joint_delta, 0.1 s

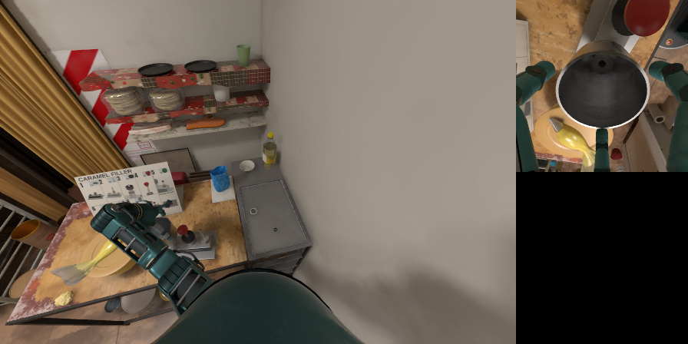R joints -58 36 77 -33 -90 -129, 402 412 1059, -1 0 -100, -100 -1 1, 120, tips 0 -69 153, 59 34 153, -59 34 153. Torso joints 840. Base. Head 0 48. Camera 108 0 1733, 67 0 -74, 0 -100 0

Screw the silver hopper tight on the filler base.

R530460575651588243501t500499500i500501500m500500500
